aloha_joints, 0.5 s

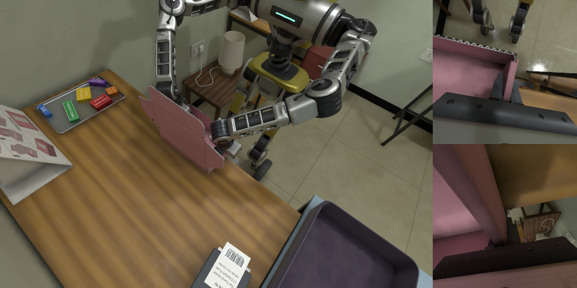R joints 84 22 -119 68 -67 76 -142, 440 -158 805, -38 0 -93, 1 -100 0, 9. L joints 84 10 -120 61 -62 76 -137, 440 82 806, -39 0 -92, -1 100 0, 10. Torso joints 426. Base. Camera 869 283 1500, -50 -30 -82, -64 76 11
[1.465, 0.180, -2.098, 1.063, -1.075, 1.326, -2.388, 0.09, 1.473, 0.391, -2.080, 1.185, -1.163, 1.325, -2.483, 0.08, 0.426, 0.000, 0.000, 0.000]

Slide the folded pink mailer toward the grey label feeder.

[1.490, 0.268, -2.108, 1.164, -1.097, 1.304, -2.382, 0.00, 1.477, 0.357, -2.068, 1.218, -1.169, 1.309, -2.419, 0.00, 0.426, 0.000, 0.000, 0.000]
